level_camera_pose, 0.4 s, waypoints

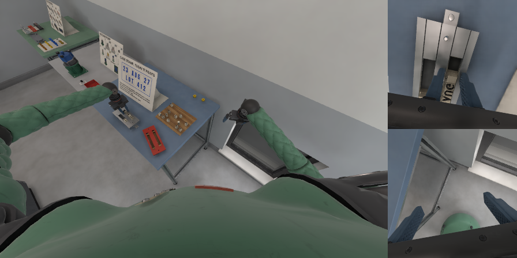R 256 690 481, -11 96 27, 99 13 -8, 110. L -518 760 626, 0 100 0, 65 0 76, 28. Base. Camera 798, 0 85 52, 100 0 0
R564673370489596527599513492110 L371690406500600500565500576028 B500500500

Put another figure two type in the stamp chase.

R564673370489596527599514492110 L371689406500600500565500576030
